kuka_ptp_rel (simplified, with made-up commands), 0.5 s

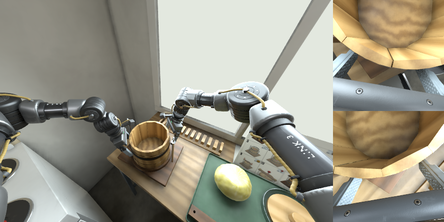R joints 97 -3 -119 64 -51 31 -128, 583 32 141, -12 29 -95, 92 39 0, 107. L joints 95 48 -108 116 -59 -4 -90, 488 250 142, 12 -26 -96, -91 -40 -1, 108. Torso joints 754. Base. Camera 136 8 682, 78 7 -62, 9 -100 0

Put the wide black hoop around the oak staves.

R: PTP_REL {A1 -4.11, A2 -1.11, A3 -2.10, A4 -3.04, A5 2.34, A6 -1.34, A7 -1.50}
R: GRIP(105.7)
L: PTP_REL {A1 -5.25, A2 -0.66, A3 -0.97, A4 -2.85, A5 3.47, A6 -3.38, A7 -3.74}
L: GRIP(106.3)
